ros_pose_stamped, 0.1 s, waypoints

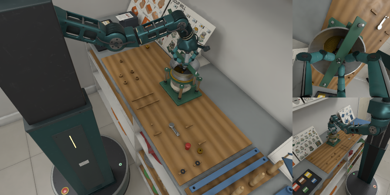R -76 -600 196, -6 8 -100, 1 100 8, 27, tips 0 -26 136, 16 9 136, -17 10 136. Base. Camera -694 -72 864, 58 -30 -76, -46 -89 0
pose: {position: {x: -0.0762, y: -0.6004, z: 0.1958}, orientation: {x: -0.001, y: -0.999, z: -0.038, w: 0.030}}
gripper: {position: 0.0266}
thumb: {thumb_x: 0.0000, thumb_y: -0.0264, thumb_z: 0.1364}
index: {index_x: 0.0161, index_y: 0.0093, index_z: 0.1360}
middle: {middle_x: -0.0172, middle_y: 0.0099, middle_z: 0.1356}
base: {forward: 0.0000, left: 0.0000, turn_left: 0.000}

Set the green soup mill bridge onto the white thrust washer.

pose: {position: {x: -0.0762, y: -0.6006, z: 0.1895}, orientation: {x: 0.000, y: -0.999, z: -0.034, w: 0.031}}
gripper: {position: 0.0126}
thumb: {thumb_x: 0.0000, thumb_y: -0.0205, thumb_z: 0.1332}
index: {index_x: 0.0148, index_y: 0.0064, index_z: 0.1347}
middle: {middle_x: -0.0154, middle_y: 0.0058, middle_z: 0.1336}
base: {forward: 0.0000, left: 0.0000, turn_left: 0.001}
